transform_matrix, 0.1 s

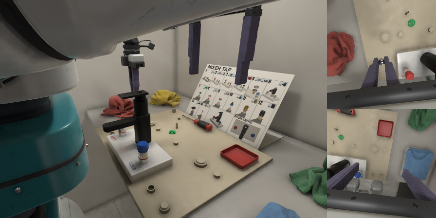R 423 -122 313, 0 0 -100, 0 -100 0, 128. L 394 294 173, -1 0 -100, 0 -100 0, 17. Base. Camera 117 -397 382, 49 79 -36, 85 -53 -2
right matrix: 1.000 0.000 0.000 0.423 0.000 -1.000 0.001 -0.122 0.000 -0.001 -1.000 0.313; gripper: 0.128
left matrix: 1.000 0.001 -0.005 0.394 0.001 -1.000 0.004 0.294 -0.005 -0.004 -1.000 0.173; gripper: 0.017
base: 0.000 0.000 0.000

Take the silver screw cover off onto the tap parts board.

left matrix: 1.000 0.001 -0.001 0.397 0.001 -1.000 0.004 0.304 -0.001 -0.004 -1.000 0.141; gripper: 0.000
